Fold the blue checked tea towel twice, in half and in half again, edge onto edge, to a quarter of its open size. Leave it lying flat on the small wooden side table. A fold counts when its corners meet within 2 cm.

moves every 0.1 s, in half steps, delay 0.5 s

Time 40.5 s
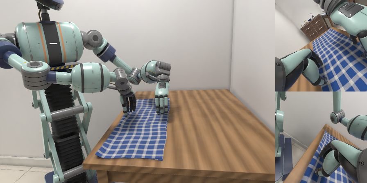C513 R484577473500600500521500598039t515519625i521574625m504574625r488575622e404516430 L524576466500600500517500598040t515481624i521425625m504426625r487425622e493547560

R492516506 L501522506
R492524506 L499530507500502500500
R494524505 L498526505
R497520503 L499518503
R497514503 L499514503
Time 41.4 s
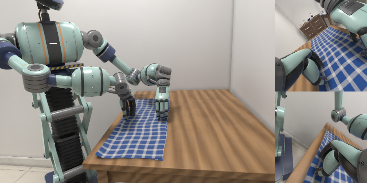C513 R483582474500600500521500598039t515519625i521574625m504574625r488575622e404519430 L524582467500600500518500598040t515481624i521425625m504426625r487425622e492548560

Rm500501501 Lt501493499i500502500m500501500r500504500
Ri500502501m500502501 Lt501488498i500505500m500502500r500505500
Lt501486498i500506500m500503500
L500508504t500492499r500503500
Lt500498500m500502500r500503500
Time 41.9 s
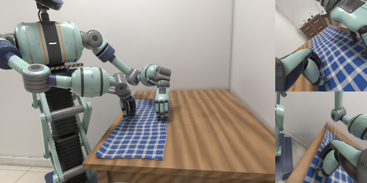C513 R483582474500600500521500598040t515518625i521573625m504573625r488575622e404519431 L524583466500600499518501598040t515481624i521426625m504426625r487425622e491549560

Lt500501501r500503500
Rt499502499 Lt500502501i500502500r500503500
Lt500503501i500501500m500501501
Ri500502500 L499510507500500500500r500502500
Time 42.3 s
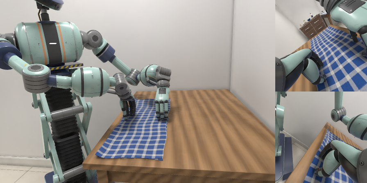C513 R483582474500600500521500598040t515519625i521573626m504574625r488575622e404519431 L524583466500600499518501598029t516472623i521428625m504428624r487430622e491549560

Rm500502500 Lt500503501
Rt500501500 L501508506500500500500
Ri501503500 Lm500501500
Rt500501501m500502501
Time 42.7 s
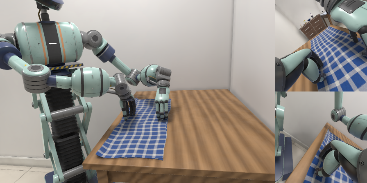C513 R483582474500600500521500598039t515520624i521573626m504574625r488575622e404519431 L524583466500600499518501598026t516471623i521429625m504430624r487434622e491549560

Lr500501500
R496506502t501500501 Lm500501500
hold
Ri500501500
Rt501499500
R498506501498500501500
